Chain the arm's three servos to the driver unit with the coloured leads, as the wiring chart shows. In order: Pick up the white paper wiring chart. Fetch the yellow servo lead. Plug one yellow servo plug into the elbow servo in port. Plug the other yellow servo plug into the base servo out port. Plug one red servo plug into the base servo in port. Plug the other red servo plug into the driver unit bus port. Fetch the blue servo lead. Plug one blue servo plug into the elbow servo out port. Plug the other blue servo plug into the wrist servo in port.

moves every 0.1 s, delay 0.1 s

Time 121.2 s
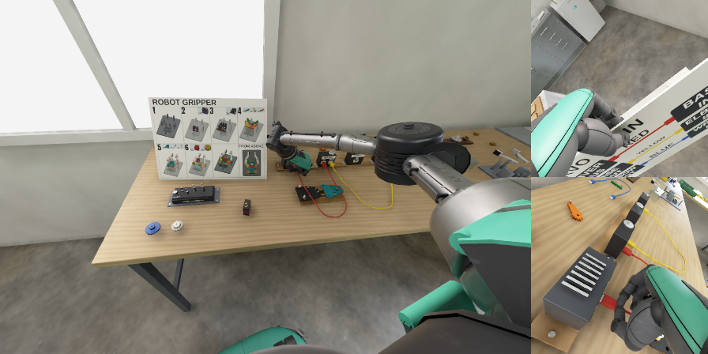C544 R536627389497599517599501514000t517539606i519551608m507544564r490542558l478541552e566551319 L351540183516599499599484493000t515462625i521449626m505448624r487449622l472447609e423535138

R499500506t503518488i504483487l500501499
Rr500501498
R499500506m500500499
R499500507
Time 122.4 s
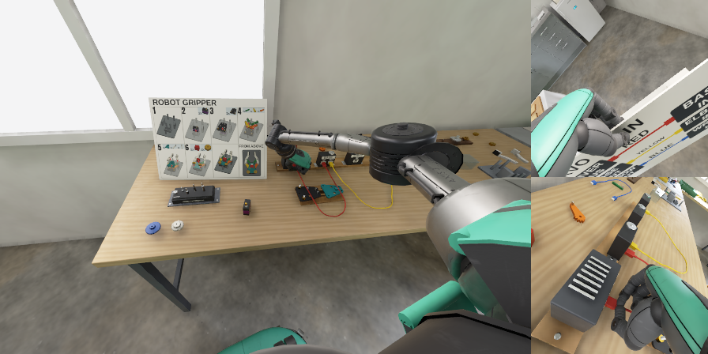C544 R535627391497599516599501514000t517540606i519551608m507545563r490543556l478542551e564552320 L351540183516599499599484493000t515462625i521449626m505448624r487449622l472447609e423535138

R500501499t503516489i504484488
R501500497t503513492i503487491
R501500498t502511494i502489493
Rt502507496i502493495m500501498r500501498l500501498
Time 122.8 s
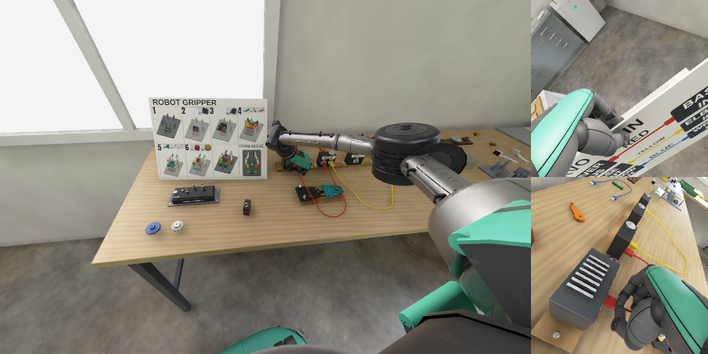C544 R535627390497598517599501514000t517540606i519551608m507545563r490543556l478542551e566552318 L351540183516599499599484493000t515462625i521449626m505448624r487449622l472447609e423535137

Rt501502499i501497498
Rm500500501r500500501l501499501
Rm500499504r500498503l501498503
Rm500499505r500498504l501498504
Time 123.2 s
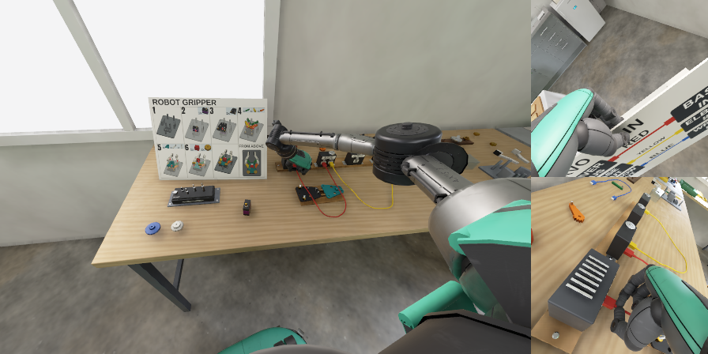C544 R535627390497598517599501514000t517538607i520551608m507546561r490544555l478543550e566552319 L351540183516599499599484493000t515462625i521449626m505448624r487449622l472447609e423535138

R500500499m500499504r500499503
Rr500500502l501499502
Rm500499502r500500502
hold
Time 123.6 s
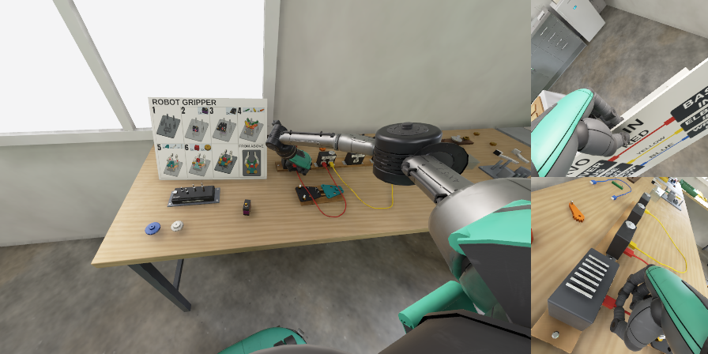C544 R535627390497599517599501514000t517538607i520551608m507544567r490542559l479540554e566552319 L351540183516599499599484493000t515462625i521449626m505448624r487449622l472447609e423535138

hold
Rt501503498i500498498m500500501l500500501
Rt501498499i499504499m500500503r500500502l500500502
Rt501492500i498512499m500500505r500499505l501498503
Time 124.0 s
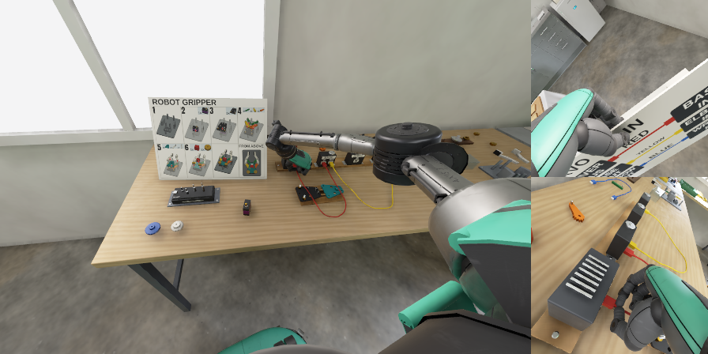C544 R535627390497599517599501514000t517538607i520552608m507543568r490542560l479540555e566552319 L351540183516599499599484493000t515462625i521449626m505448624r487449622l472447609e423535138

Rt500490500i498513500m500500505l501498503
Ri498510500m500500502r500499503
R501500500m500500502r500500502l500500501
Rr500500501l500501501
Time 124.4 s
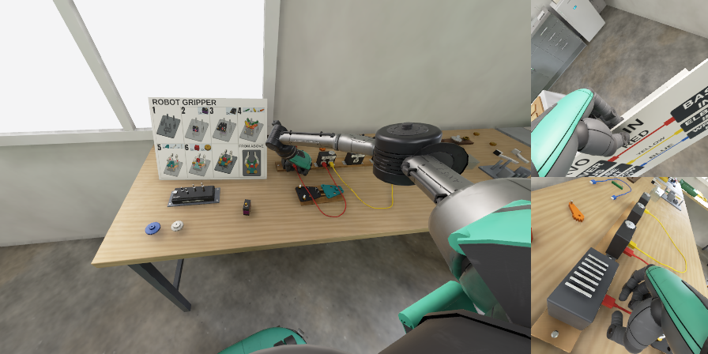C544 R535627390497599517599501514010t518529607i518565608m507543573r490540565l479538558e566552319 L351540183516599499599484493000t515462625i521449626m505448624r487449622l472447609e423535138

hold
R500495500l500501501
R500485499 Lt500480492i499515493m500503499r500501500
R500476499
